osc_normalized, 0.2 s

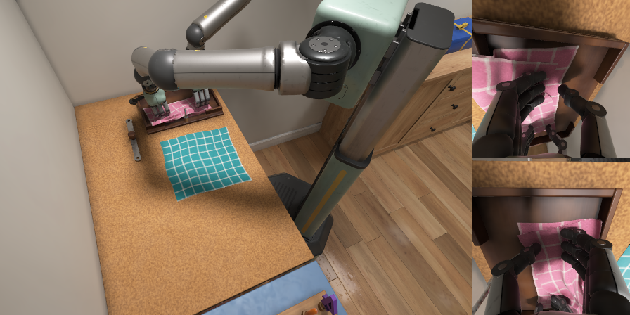R 547 26 32, -1 0 -100, -84 55 0, 31, tips 0 -25 144, 23 23 146, 0 24 146, -23 23 146. L 656 154 39, 12 -28 -95, 80 -54 26, 20, tips 0 20 145, 23 -16 146, 0 -18 147, -23 -18 147. Base. Camera 12 799 903, 23 -54 -81, -88 -47 7

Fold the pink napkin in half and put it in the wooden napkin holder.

[0.002, 0.000, -0.001, 0.000, 0.000, 0.000, 0.44, 0.000, 0.000, 0.000, 0.000, 0.006, 0.005, 0.000, 0.000, 0.000, 0.000, 0.000, 0.000, 0.000, 0.000, 0.000, 0.000, 0.000, 0.000, 0.68, 0.000, 0.000, 0.000, 0.000, -0.012, 0.001, 0.000, 0.000, 0.000, 0.000, 0.000, 0.000, 0.000, 0.000, 0.000]
